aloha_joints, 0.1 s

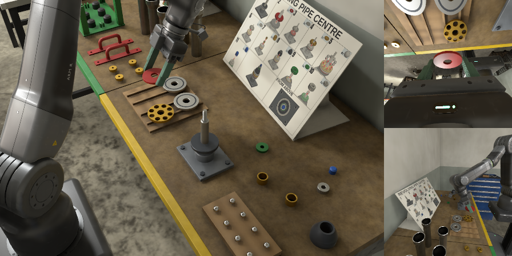R joints -33 44 71 16 91 29, 454 253 139, -50 0 -87, 0 -100 0, 67. Torso joints 480. Base. Camera 114 -599 809, 34 64 -69, 87 -48 -2
[-0.573, 0.763, 1.238, 0.276, 1.589, 0.514, 0.61, 0.480, 0.000, 0.000, 0.000]

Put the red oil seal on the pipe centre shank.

[-0.530, 0.732, 1.254, 0.255, 1.617, 0.480, 0.45, 0.480, 0.000, 0.000, 0.000]
